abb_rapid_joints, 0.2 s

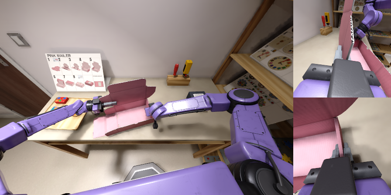R joints 88 44 72 124 -117 -81 110, 489 -99 35, 57 7 -82, 12 -99 0, 15. L joints 87 55 64 88 34 -66 -113, 528 121 125, 6 -100 -5, -99 -5 -14, 7. Torso joints 705. Base. Camera 124 -13 617, 63 -11 -76, -17 -99 0
T_ROB_R: MoveAbsJ [87.5,43.9,71.5,123.8,-116.7,-81.2,110.3], vmax, fine, tool0;
T_ROB_R: g_MoveTo 15.0;
T_ROB_L: MoveAbsJ [86.9,54.8,63.9,88.1,34.2,-66.0,-112.8], vmax, fine, tool0;
T_ROB_L: g_MoveTo 6.6;
Set_torso [704.9];
Set_base [0.0,0.0,0.0];

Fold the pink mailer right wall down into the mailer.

T_ROB_R: MoveAbsJ [87.0,43.3,71.1,122.9,-117.3,-80.8,110.4], vmax, fine, tool0;
T_ROB_R: g_MoveTo 12.7;
T_ROB_L: MoveAbsJ [86.4,54.3,64.0,87.5,34.6,-66.4,-112.8], vmax, fine, tool0;
T_ROB_L: g_MoveTo 0.5;
